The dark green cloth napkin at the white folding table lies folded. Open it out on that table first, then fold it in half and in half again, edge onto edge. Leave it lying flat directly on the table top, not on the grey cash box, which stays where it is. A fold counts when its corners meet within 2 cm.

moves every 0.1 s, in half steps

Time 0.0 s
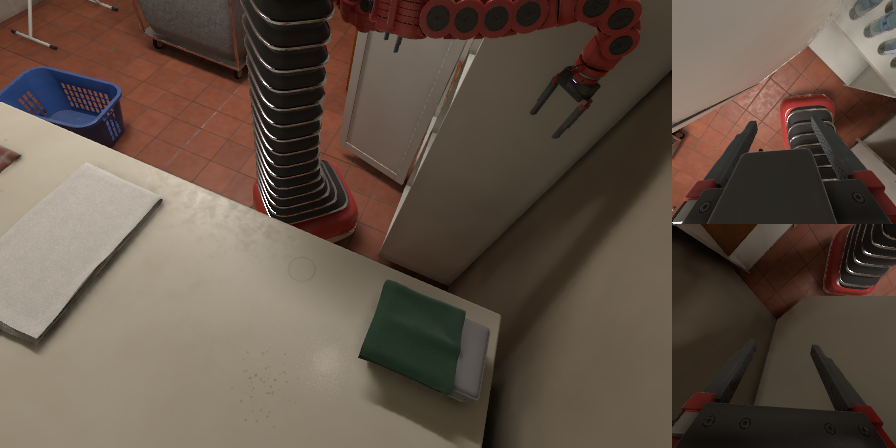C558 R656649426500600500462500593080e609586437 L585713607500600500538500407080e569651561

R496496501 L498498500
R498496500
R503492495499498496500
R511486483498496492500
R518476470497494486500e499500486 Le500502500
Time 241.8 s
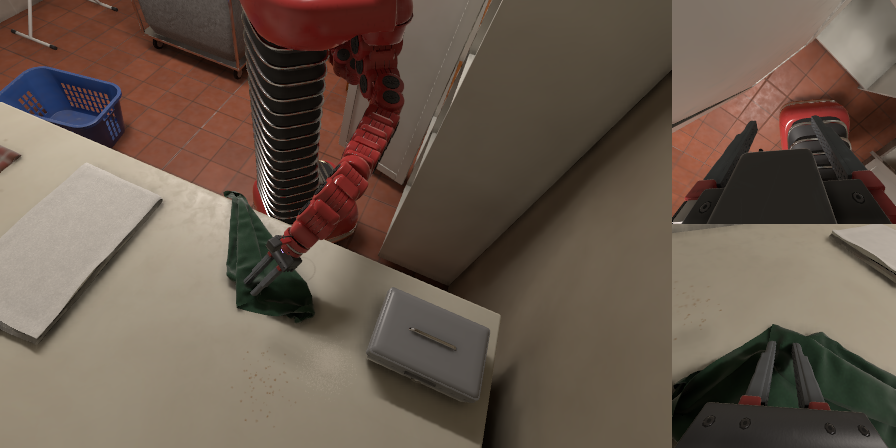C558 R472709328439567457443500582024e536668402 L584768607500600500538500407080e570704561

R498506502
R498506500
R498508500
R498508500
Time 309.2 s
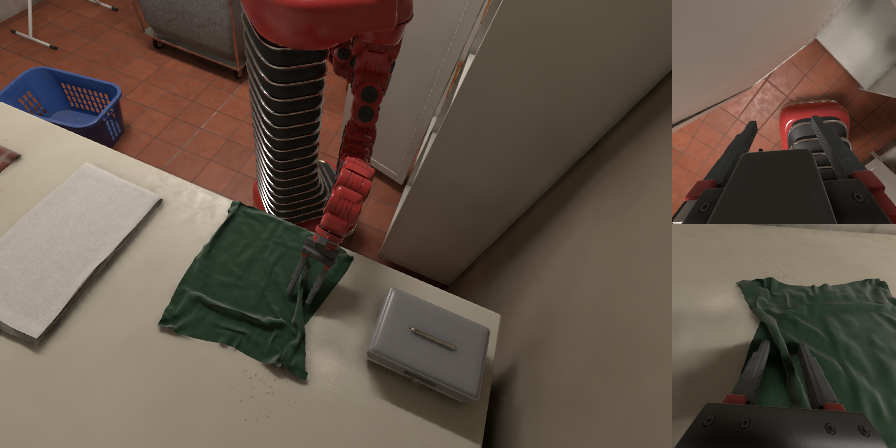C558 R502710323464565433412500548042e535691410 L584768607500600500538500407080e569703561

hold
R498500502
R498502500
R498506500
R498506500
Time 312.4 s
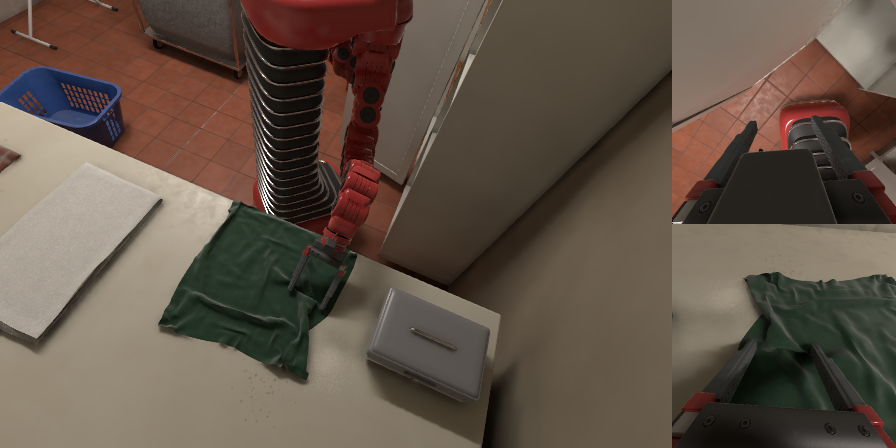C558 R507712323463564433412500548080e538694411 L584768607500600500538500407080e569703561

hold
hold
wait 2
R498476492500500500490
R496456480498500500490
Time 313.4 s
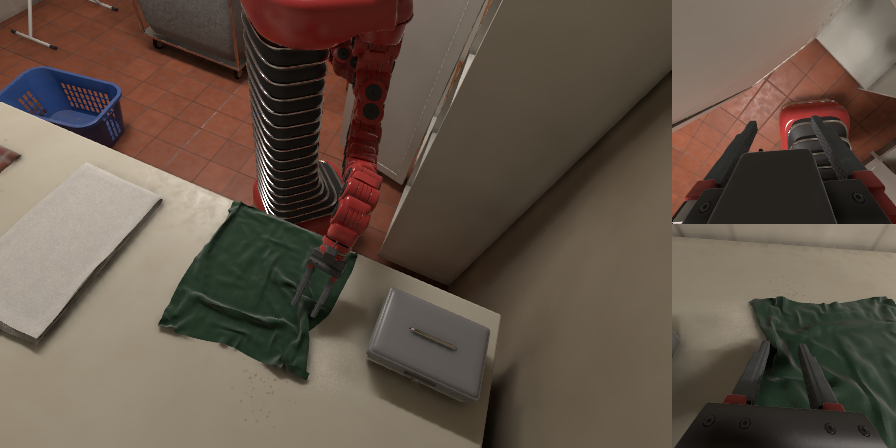C558 R505706313462559429412500548040e538687406 L584768607500600500538500407080e569703561

R494530473
hold
R500510498498498500500
hold
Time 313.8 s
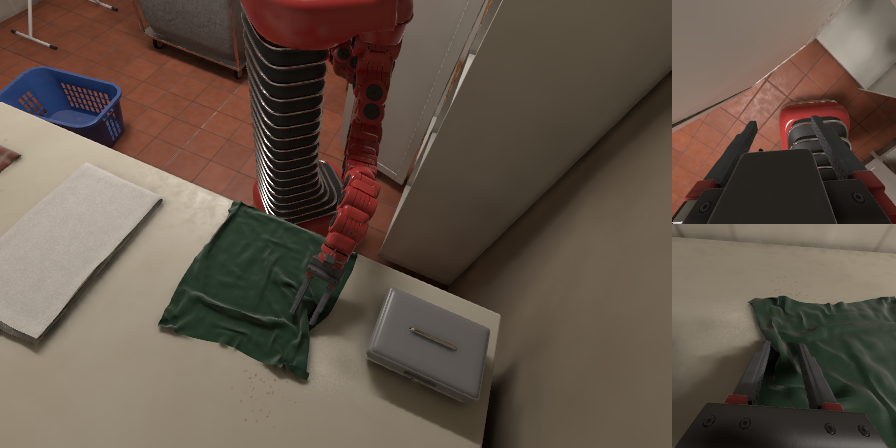C558 R505710310462558428412500547040e538688405 L584768607500600500538500407080e569703561

hold
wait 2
R498500502
R498504500
R498506500
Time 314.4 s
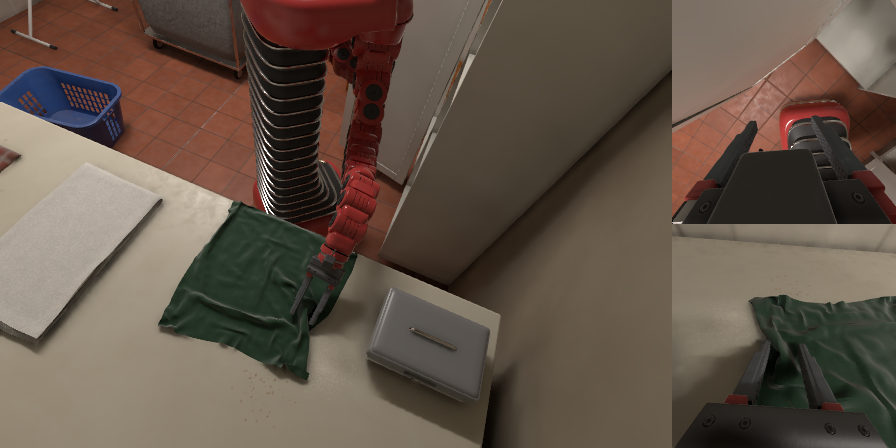C558 R505711310462558428412500547040e538689406 L584768607500600500538500407080e569703561

R498506500
R498506502
R498508502
R498508502
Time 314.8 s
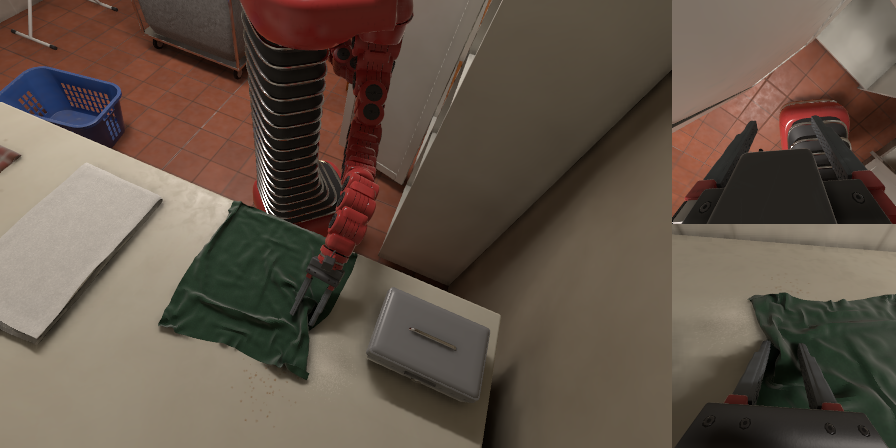C558 R505712310462558428412500547040e538690406 L584768607500600500538500407080e569703561

R498508500
R498510500
R498498500
hold
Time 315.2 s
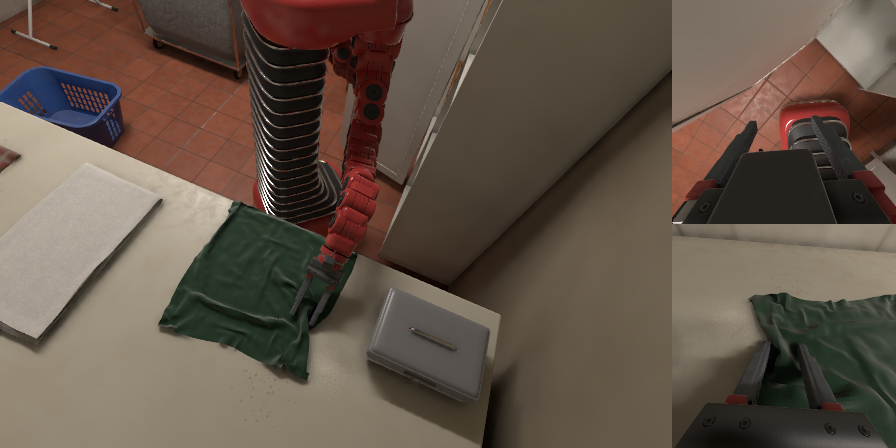C558 R505712311462557427412500547040e538690406 L584768607500600500538500407080e569703561

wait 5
R498500502
hold
hold
hold
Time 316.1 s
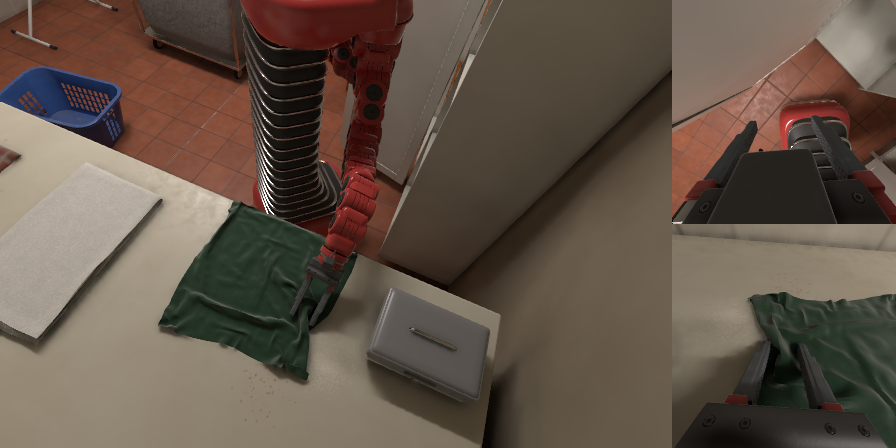C558 R505712311462558428412500547040e538690406 L584768607500600500538500407080e569703561

R504500499500500500540
R512500498
R518500496
R520500496
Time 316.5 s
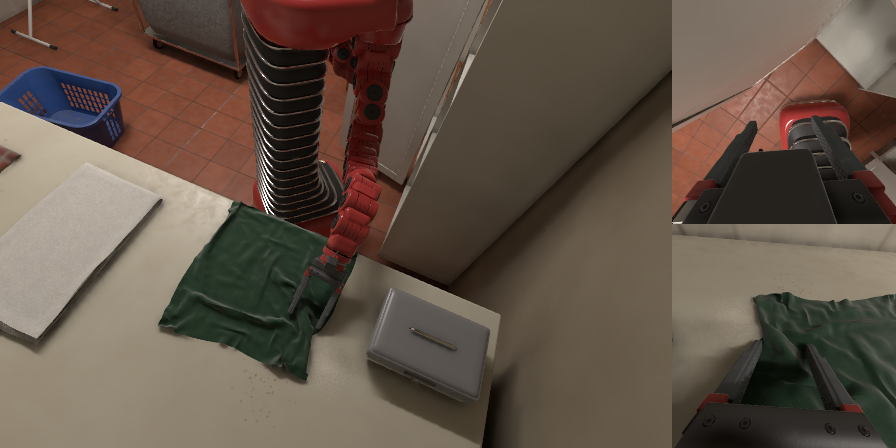C558 R507712310462557428412500547072e539690406 L584768607500600500538500407080e569703561

R520500496
R520500498
hold
R508500500
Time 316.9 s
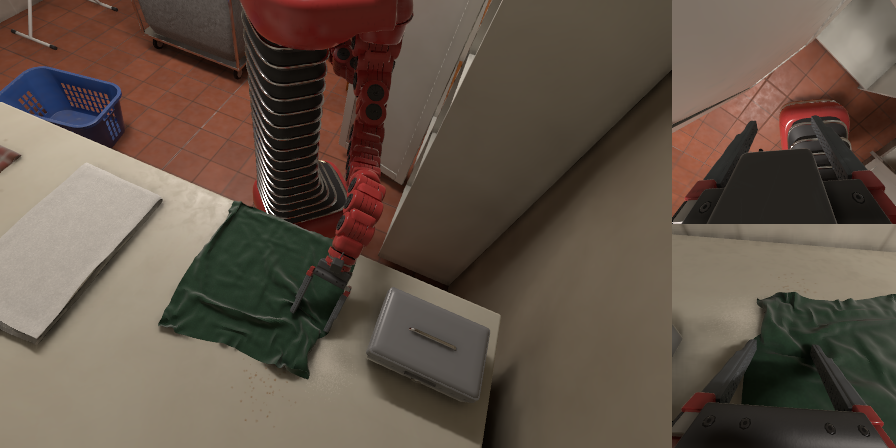C558 R509712310462557428412500547080e542690405 L584768607500600500538500407080e569703561

hold
hold
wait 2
R504474511500500498490
R512448526500500498490
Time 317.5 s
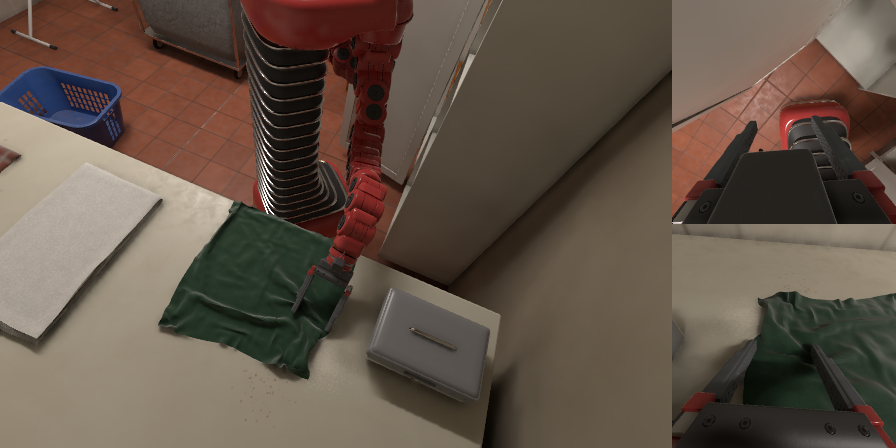C558 R510711310462558428412500547080e542690405 L584768607500600500538500407080e569703561

R528434557500502500490
R543436589500506500460
R558450612500508500460
R565464627502510500460
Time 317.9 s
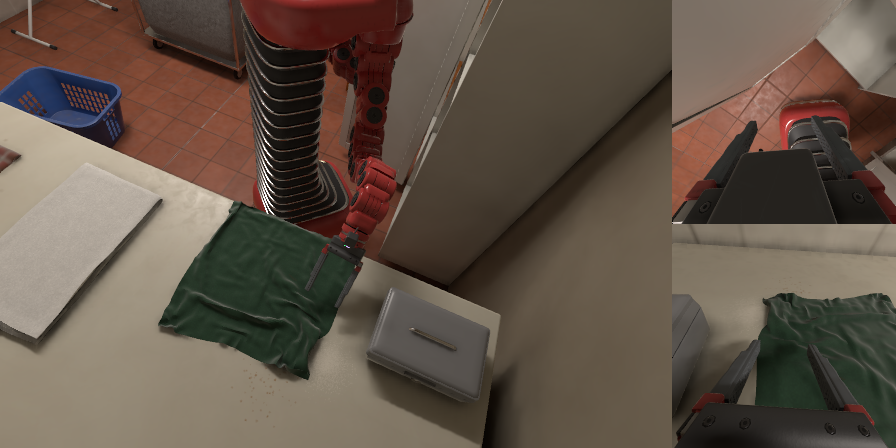C558 R517702323461557428412501548062e545692411 L584768607500600500538500407080e569703561

R567472633500510500460e559538565
R567482635498510502472
R567492635495508503500
R564502630493508506500
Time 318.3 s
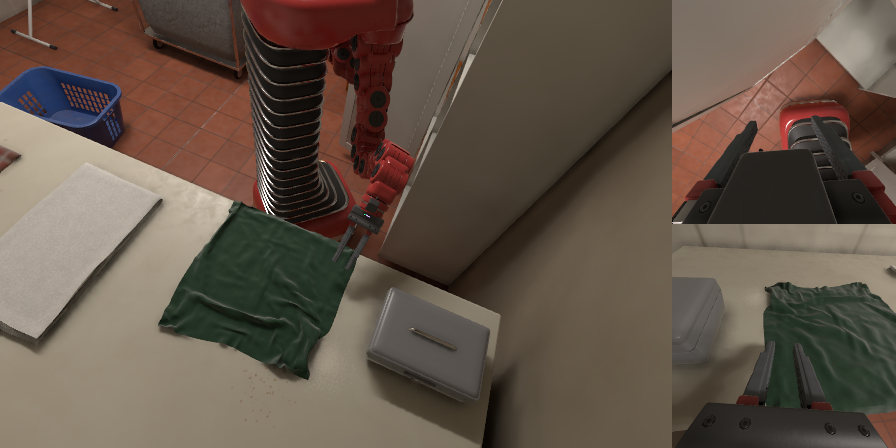C558 R528699344457554428414501552027e553699422 L585768607500600500538500407080e569703561

R557508617493508506500
R549506598493508506500
R532506567
R518502537498504502500
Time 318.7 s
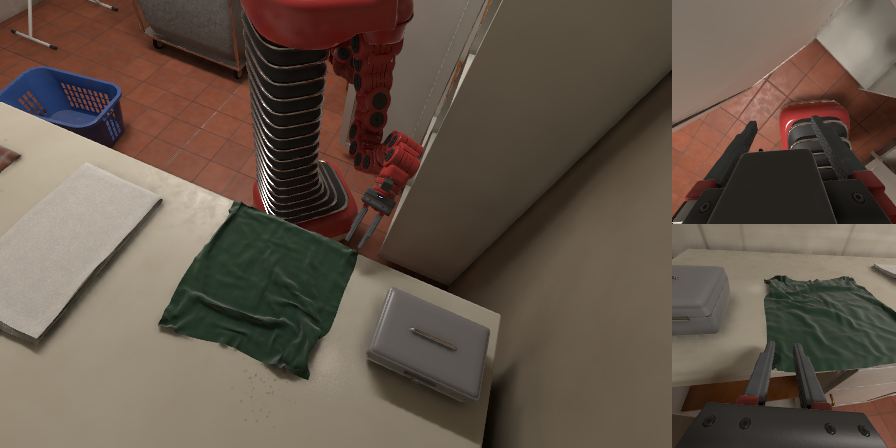C558 R536700358454550427416501554027e558706433 L585768607500600500538500407080e569703561

hold
hold
hold
hold
R490518490502498498500
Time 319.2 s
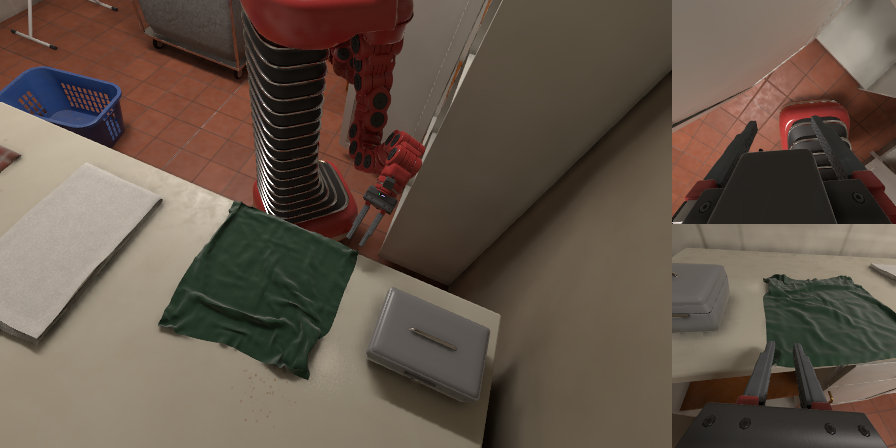C558 R536701359453550427416500555027e559706434 L585768607500600500538500407080e569703561

R483538477504494497500e494520499
R479554468505494497500
R479556470505494497500
R485540479
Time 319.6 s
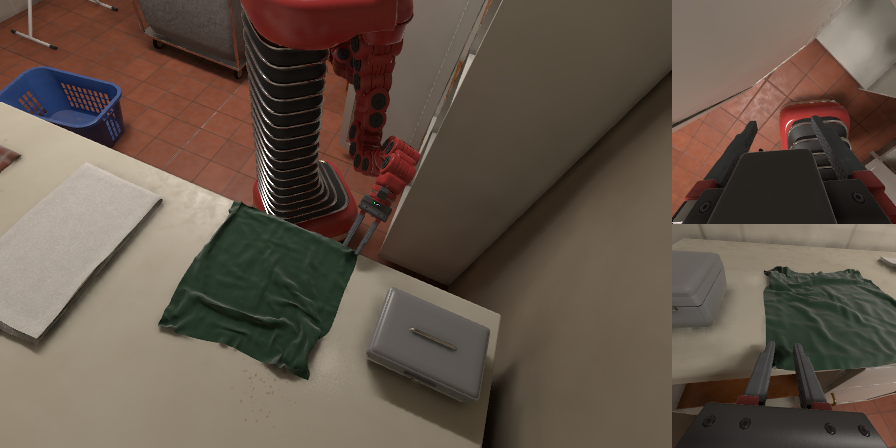C558 R534707355455553428415500553027e558709433 L585768607500600500538500407080e569703561

R490524490
hold
hold
hold
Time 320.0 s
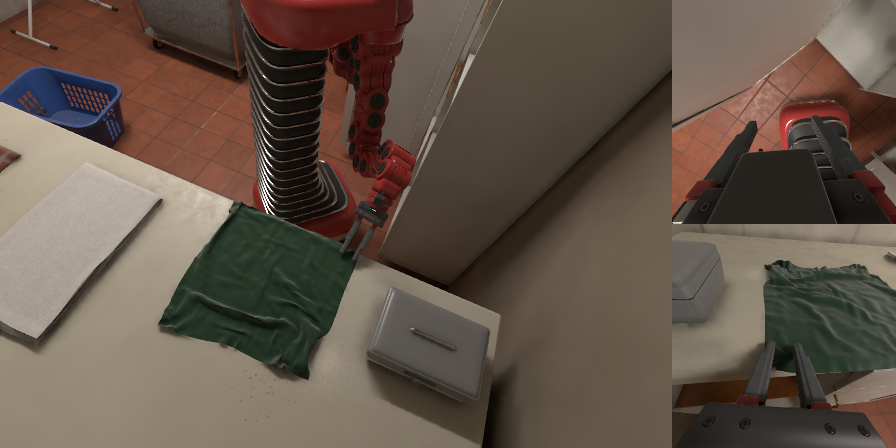C558 R533711353456554428414500552027e557711434 L585768607500600500538500407080e569703561

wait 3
R496498501
hold
hold
R496500501
R498502500
R498504500
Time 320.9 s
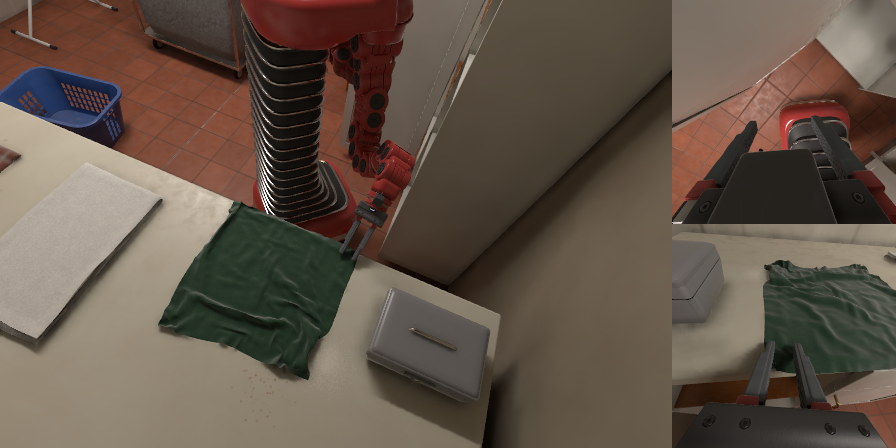C558 R533711353456554428414500552027e556711434 L585768607500600500538500407080e569703561

R498506500
R498508500
R498508500
R496508501
